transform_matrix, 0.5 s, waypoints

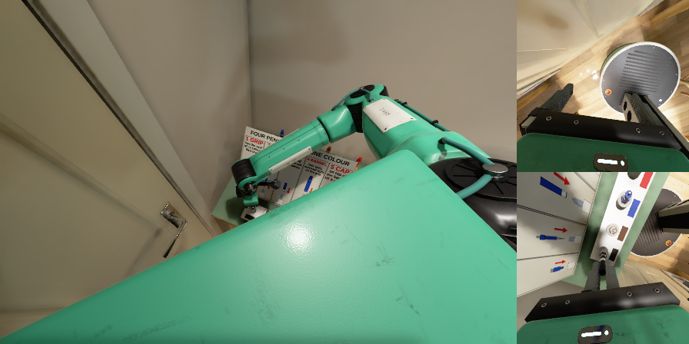R 397 -141 926, -3 -7 -100, -95 32 0, 11. L 130 289 706, 0 0 -100, 0 -100 0, 110. Base. Head -26 60. Camera 113 -29 1678, 45 -22 -87, -43 -90 0
right matrix: -0.315 -0.949 -0.027 0.397 -0.946 0.317 -0.069 -0.141 0.074 0.004 -0.997 0.926; gripper: 0.011
left matrix: 1.000 0.000 0.002 0.130 0.000 -1.000 -0.001 0.289 0.002 0.001 -1.000 0.706; gripper: 0.110
base: 0.000 0.000 0.000
head: -0.450 1.050

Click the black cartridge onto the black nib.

right matrix: -0.315 -0.949 -0.027 0.397 -0.946 0.316 -0.070 -0.141 0.075 0.004 -0.997 0.922; gripper: 0.000
left matrix: 1.000 0.000 0.002 0.130 0.000 -1.000 0.000 0.289 0.002 0.000 -1.000 0.706
